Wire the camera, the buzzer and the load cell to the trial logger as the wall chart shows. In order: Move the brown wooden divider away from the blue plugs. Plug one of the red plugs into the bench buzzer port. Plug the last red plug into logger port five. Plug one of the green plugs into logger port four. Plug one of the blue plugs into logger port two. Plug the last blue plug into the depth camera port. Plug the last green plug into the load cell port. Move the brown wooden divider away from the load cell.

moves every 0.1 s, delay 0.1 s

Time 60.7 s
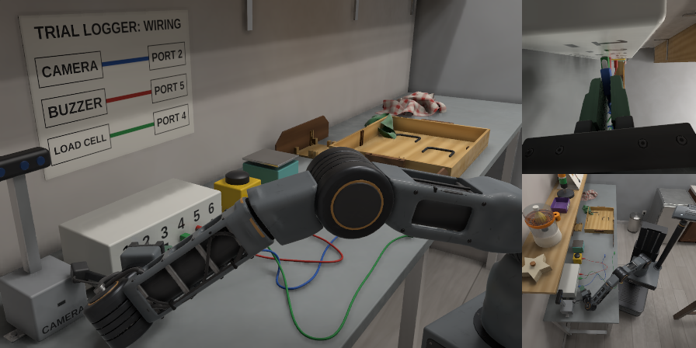C520 R457605436508511599493401511009e528559396

hold
hold
hold
R499500500
hold
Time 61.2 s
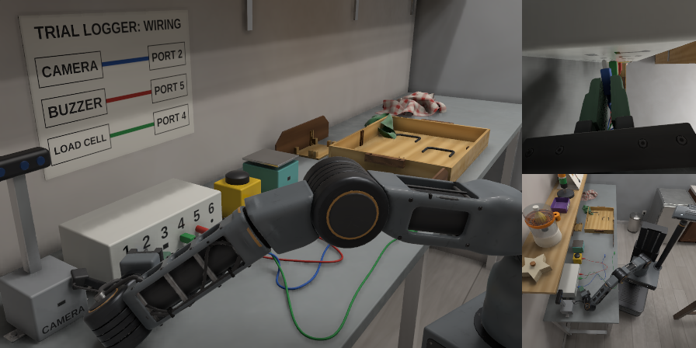C520 R456607437507511599493401511009e527562397

hold
R500500502
R499500503
R497500503
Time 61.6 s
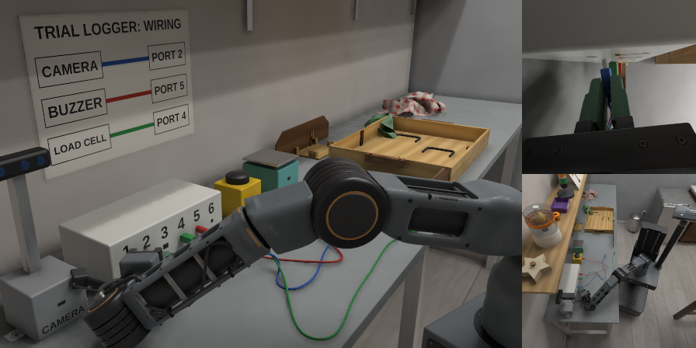C520 R456607438507511599493401511009e527562397

R497500502
R497500503500500500500
R496500504
R494500504
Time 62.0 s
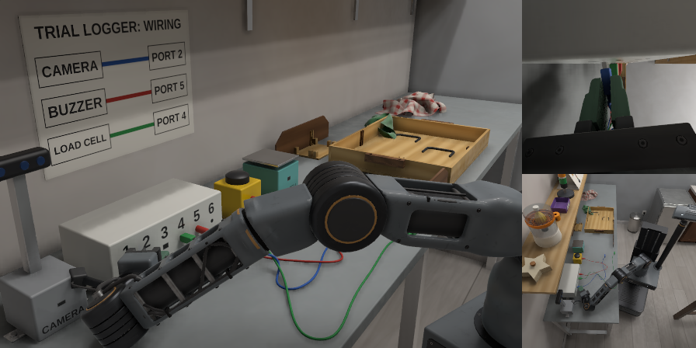C520 R456607438508511599493401512009e527564398

R493500505
R493500506
R492500507
R491499507
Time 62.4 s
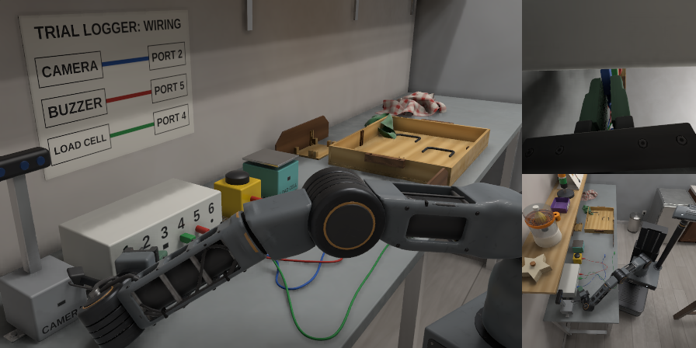C520 R454607439509511599493401512009e526566398

hold
R499500501500499500500
hold
R500500502
